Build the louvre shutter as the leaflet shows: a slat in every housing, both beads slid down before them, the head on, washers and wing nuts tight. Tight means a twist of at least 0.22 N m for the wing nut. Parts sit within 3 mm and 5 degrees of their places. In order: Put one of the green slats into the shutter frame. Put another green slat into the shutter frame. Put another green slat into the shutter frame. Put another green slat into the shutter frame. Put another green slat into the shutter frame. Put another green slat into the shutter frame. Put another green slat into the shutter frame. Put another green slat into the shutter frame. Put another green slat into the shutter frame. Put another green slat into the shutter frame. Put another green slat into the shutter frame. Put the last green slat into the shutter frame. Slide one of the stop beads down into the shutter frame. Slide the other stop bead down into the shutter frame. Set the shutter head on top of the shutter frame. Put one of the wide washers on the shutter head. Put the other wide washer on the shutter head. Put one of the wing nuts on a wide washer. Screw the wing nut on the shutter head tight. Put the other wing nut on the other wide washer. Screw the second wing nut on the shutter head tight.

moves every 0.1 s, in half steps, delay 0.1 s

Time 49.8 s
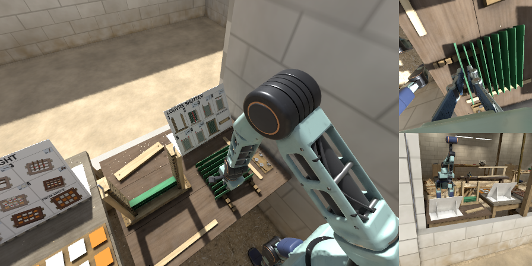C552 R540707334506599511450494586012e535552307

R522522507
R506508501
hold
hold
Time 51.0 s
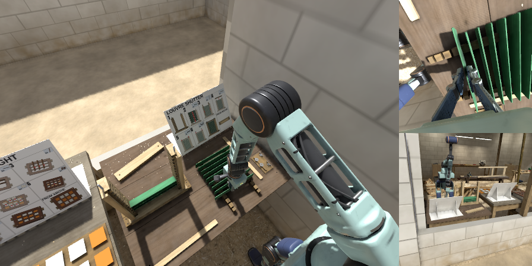C552 R546720336509600503450502587012e536564316

hold
R500500500500500500488
hold
hold
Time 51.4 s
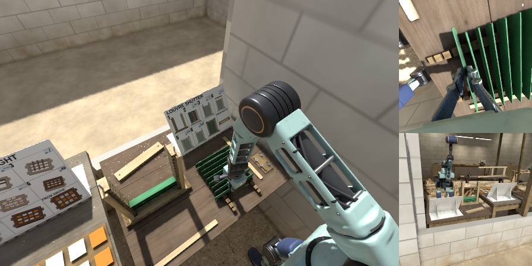C552 R546720336509600503450502587009e536565316

hold
hold
hold
R500466500
R496432498503500500500
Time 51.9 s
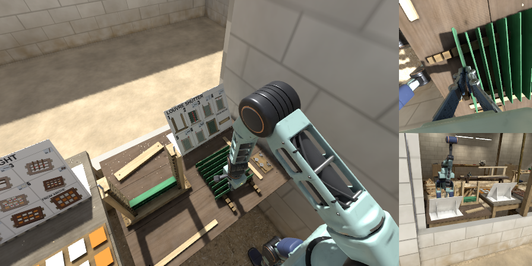C552 R546720336509600503450502587004e536565316

R477418492508500504500
R453430484515500507500
R424454475521498510500
R407476467528496512500
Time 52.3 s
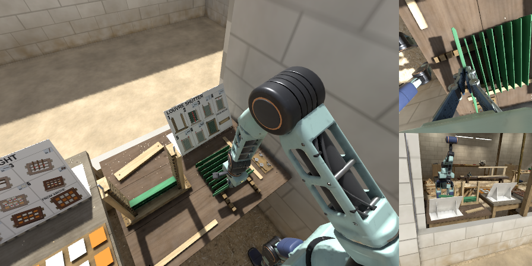C552 R540705334506599509451495587004e537550307

R400486465532496514500e444496430
R400488465530496515500e441504426
R399486463530496518500e448508429
R402484461528496519500e455510432
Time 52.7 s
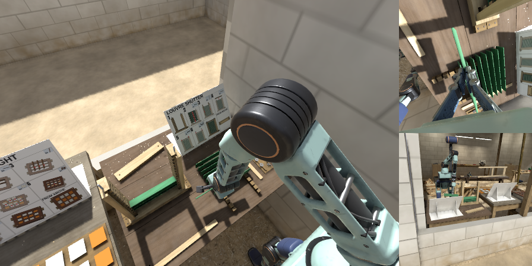C552 R519700327496595531450471582004e525548291

R403482458528496519500e458514432
R403482458528496522500e459520434
R403480458526494523500
R404480457526494523500
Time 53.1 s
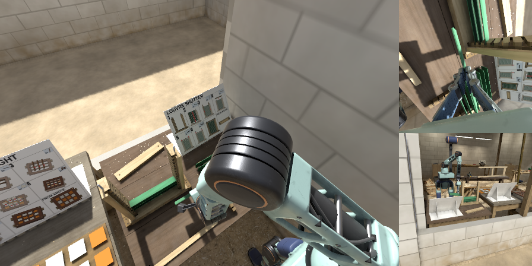C552 R497697319482584551454447571004e515551276

R404478457527494525500
R406478456527494525500
R413480458524494524500
R419480461523494523500
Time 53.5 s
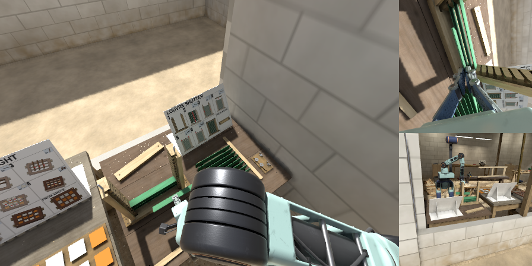C552 R477692310466568565462427557004e508557262

R430482466519494521500e480536446
R443486471516496516500
R469492483508498509500
R489496495502498503500
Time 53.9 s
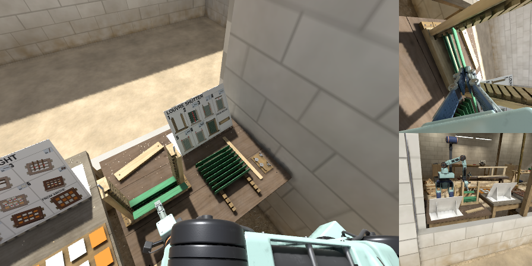C552 R461688303455552573471415543004e503565251

hold
R501500502
R498502501
R492510513
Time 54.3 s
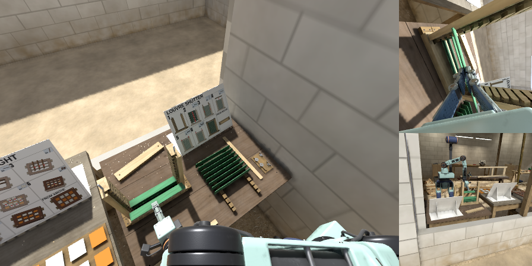C552 R460688303454551573472414542004e503566250

R484518526500498500500
R482520530
R484518526
R484516523
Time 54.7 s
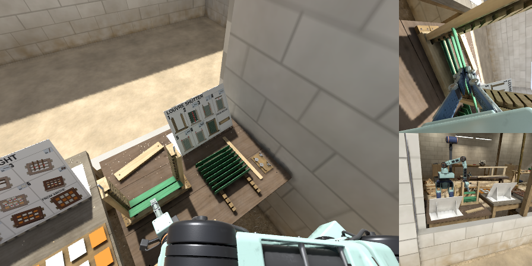C552 R457691307454550573472414542004e501569253

R486516522
R486518522
R486518525
R485520527
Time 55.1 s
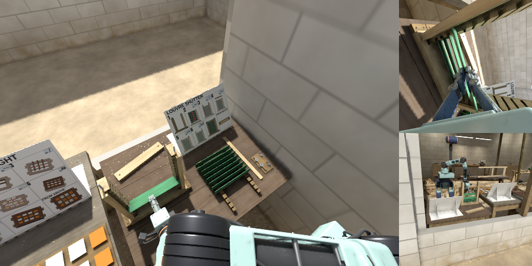C552 R453694312453550573472414542004e500573256

R485520527
R487518526
R489516522
hold
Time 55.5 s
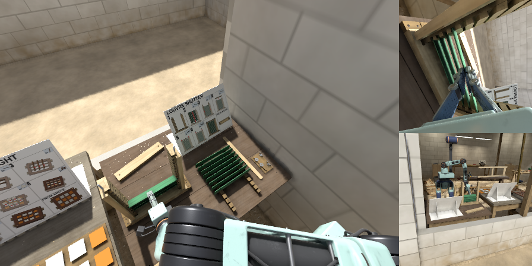C552 R450698318453550572472414542004e499577260

R501504504
hold
hold
R503502500500500500514
R503502500500500500506
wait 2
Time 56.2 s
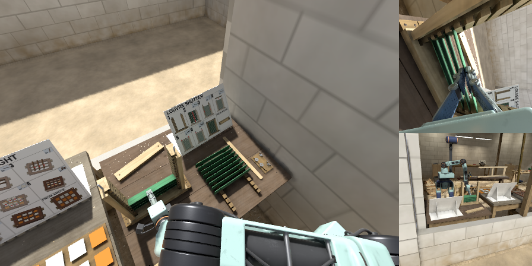C552 R449699319453550572472413542004e499579260

hold
hold
hold
hold
R509490489
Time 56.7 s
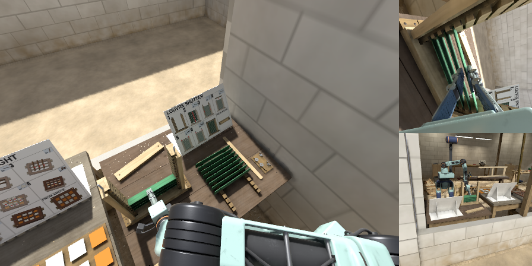C552 R449699319453550572472414542012e499579261

R528474466499500498500
R552474466493502493500
R580492493484504484500
R596510523478506479500e525446539
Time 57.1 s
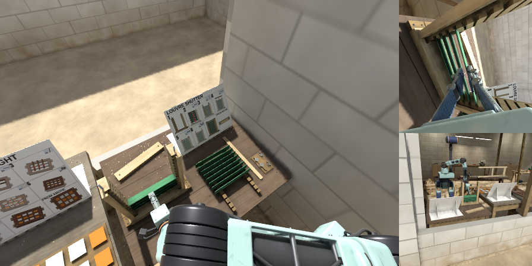C552 R455696314454553571470415544012e501572259

R600520538476506476500
R599522541473506472500
R600524542473508472500
R600522542473506475500
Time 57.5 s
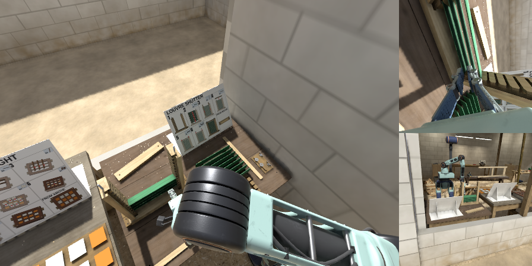C552 R476699320468572562459431559012e507562270

R599520541471504476500
R600518542472504478500
R602518541472504478500
R600516538470502482500
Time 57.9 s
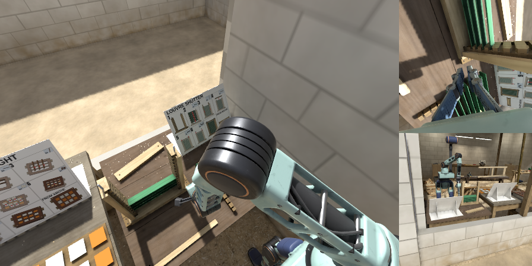C552 R498703328483587546451452573012e516556285

R602514538470500485500
R600512538472500488500
R598512536470500489500
R600510535469500490500
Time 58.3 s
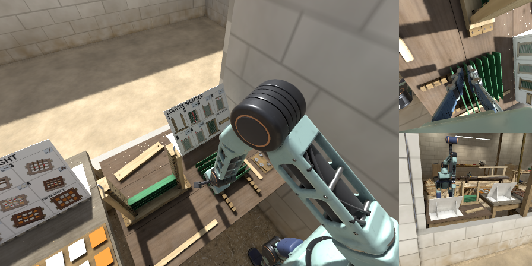C552 R521707336494596526448475581012e531553304

R601510537469498490500
R588516532474498491500
R558528520482500495500
R533528509491500497500
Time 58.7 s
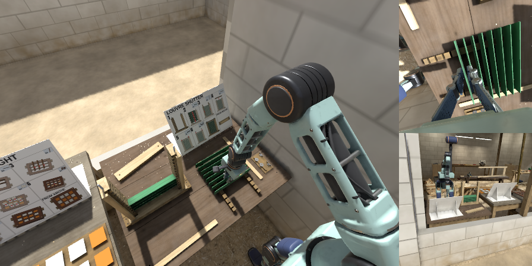C552 R542709343500600504446497584012e547555318

R512514504
hold
hold
hold
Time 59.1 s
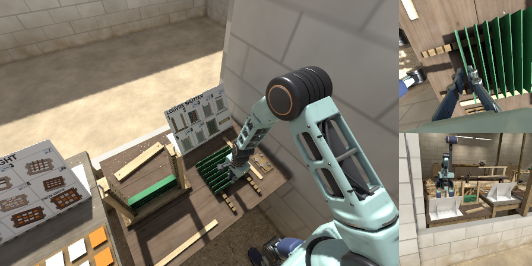C552 R546713344501600500446501584012e550559322

R500514500
R500530500
R500536500
R498530501
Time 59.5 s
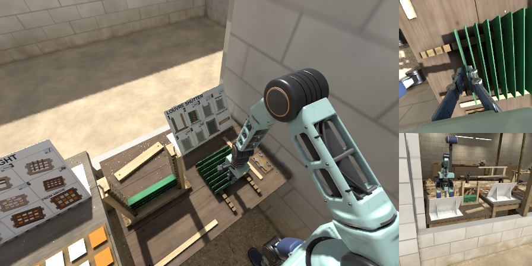C552 R546716344501600500446501584012e550561323

R499522498
R500514500
R500508500
hold
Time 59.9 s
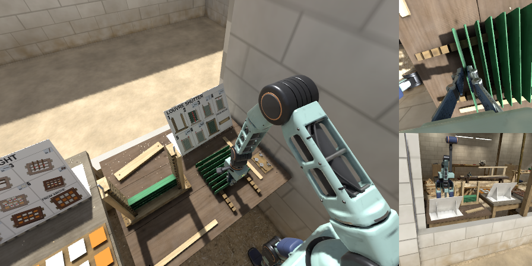C552 R546721344501600500446501584012e549566325

R500500500
R500500500500500500488
hold
hold
hold
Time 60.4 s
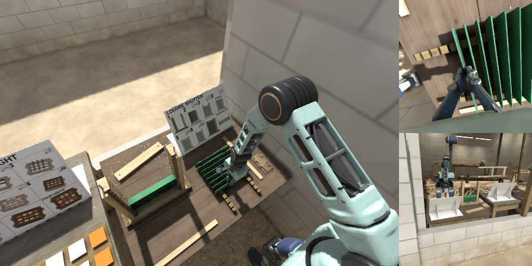C552 R546722344501600500446501584005e549566325

hold
hold
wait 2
R500468500
R497436500
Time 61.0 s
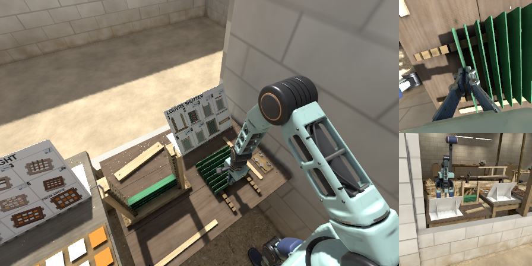C552 R546721344501600500446501584004e549566325

R481422494504500502500
R458428485511500505500
R430452473517500507500
R411480467523500508500
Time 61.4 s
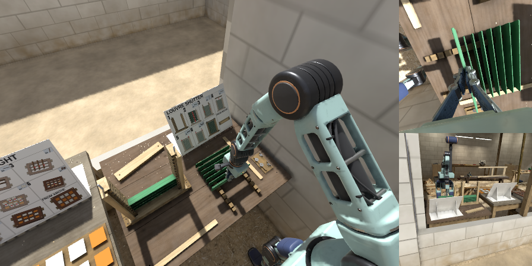C552 R540705342498600506446494584004e549553317

R403492465525502512500
R404492464525502512500
R405488461526500513500e432500433
R407486460526500513500e433502428
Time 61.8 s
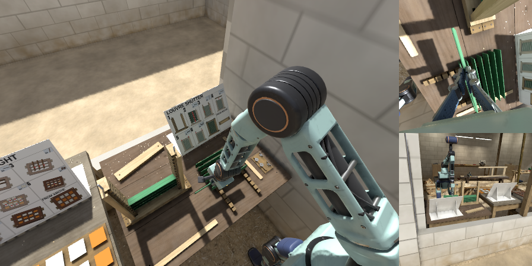C552 R519703335491597524448474582004e536550305

R408482459526500516500e439504426
R410478458526500516500
R415474455527498518500
R415472452525498519500
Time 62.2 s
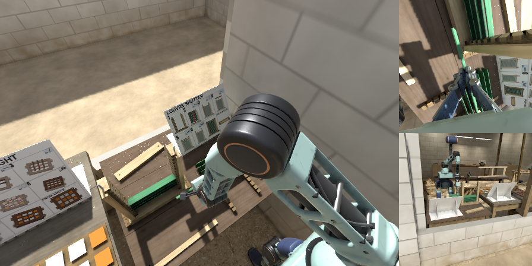C552 R498699326481588543452453574004e521550289

R417470451526498521500
R417466451526498521500
R416462446528498522500
R421462446528498522500
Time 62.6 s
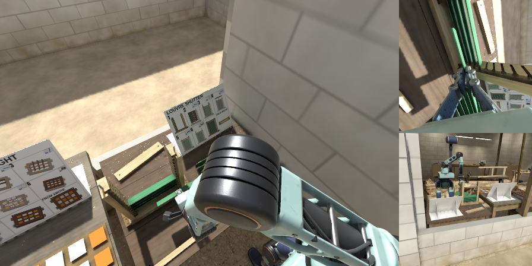C552 R480691316468574559459433562004e513552273

R429464450525496522500
R435466455523496518500e480522433
R444470461519496516500
R456476468516498513500
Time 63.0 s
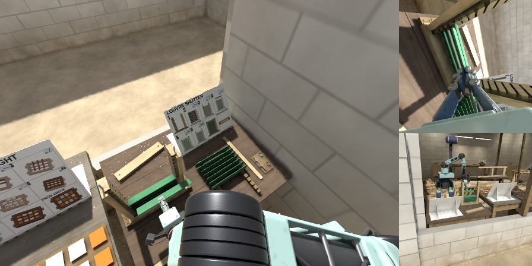C552 R464684306457557570469418547004e507557257

R476488483510500508500
hold
hold
hold
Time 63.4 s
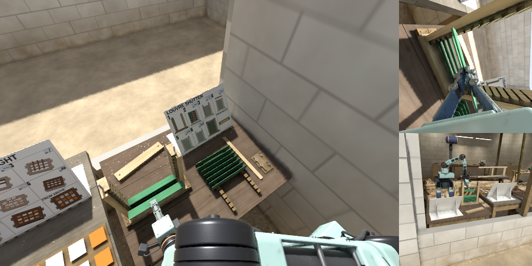C552 R460681303455550573472414542004e505560251

hold
R489508512498498501500
R481518525500496503500
R482520530
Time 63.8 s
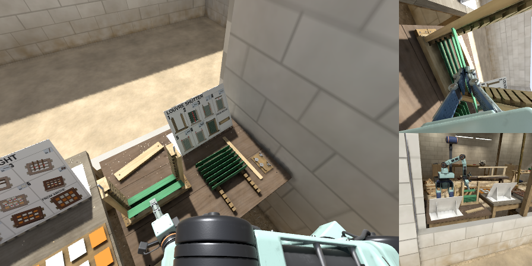C552 R458682305454550573473414542004e505560252

R484518526
R483516521
R484516523
R486516525
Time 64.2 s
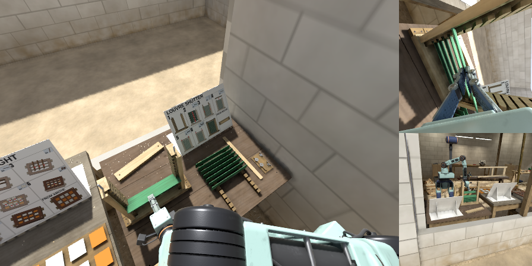C552 R455686310453550573473413542004e503565256

R486518525
R484518526
R483520529
R486518525
